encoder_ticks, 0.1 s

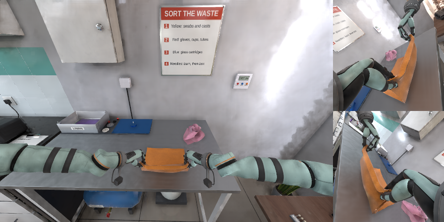R joints 62 63 -77 120 36 -36 70, 453 -85 107, 19 26 -95, 71 63 32, 2, tips 12 27 106, 14 43 105, 4 42 105. L joints 79 71 -100 122 14 -25 95, 451 127 109, 19 -26 -95, -72 62 -32, 2, tips 15 -28 106, 20 -43 106, 4 -42 106. Torso joints 332. Base. Head 1 27. Camera 110 3 598, 87 2 -50, 2 -100 0
2754,2765,1169,3419,2459,1638,2848,2,12,27,106,14,43,105,4,42,105,2944,2853,911,3434,2202,1765,3126,2,15,-28,106,20,-43,106,4,-42,106,332,0,0,2048,2064,2357

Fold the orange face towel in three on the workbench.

2912,2749,1060,3345,2666,1667,2762,0,14,51,97,17,29,100,4,36,102,3139,2794,742,3356,2364,1854,3067,0,15,-51,97,16,-27,99,4,-35,102,330,0,0,2048,2065,2357
